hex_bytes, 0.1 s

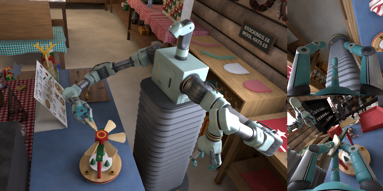R -191 828 873, 61 6 -79, -42 87 -25, 0, tips 0 -10 146, 5 4 146, -6 4 145. L 322 757 608, -2 100 0, -93 -1 -38, 55, tips 0 36 147, 31 -18 147, -30 -18 147. Base. Camera 1066, 6 59 81, 99 -10 0

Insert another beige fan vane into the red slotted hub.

80D7FD81581B7EF7EBF4E8008008008008008008008008008008008008008008009E0800800800800800800800800800800800800
